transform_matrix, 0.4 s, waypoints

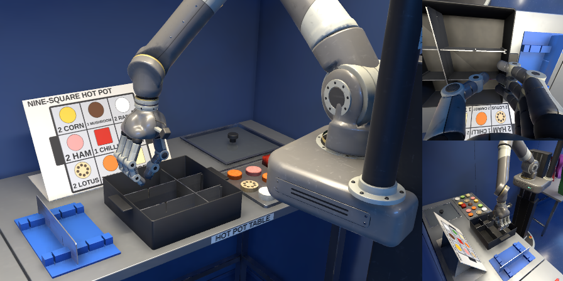R 572 116 145, 2 10 -99, 22 97 10, 14, tips 0 -20 176, 30 17 178, 0 18 178, -30 18 179. Base. Camera -329 878 725, 61 -70 -38, -75 -67 3
matrix: -0.976 0.216 0.016 0.572 0.217 0.971 0.101 0.116 0.007 0.102 -0.995 0.145; gripper: 0.014; thumb: 0.000 -0.020 0.176; index: 0.030 0.017 0.178; middle: 0.000 0.018 0.178; ring: -0.030 0.018 0.179
base: 0.000 0.000 0.000

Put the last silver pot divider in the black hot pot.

matrix: -0.978 0.210 0.020 0.608 0.211 0.972 0.104 0.276 0.003 0.106 -0.994 0.145; gripper: 0.015; thumb: 0.000 -0.019 0.176; ring: -0.030 0.019 0.178
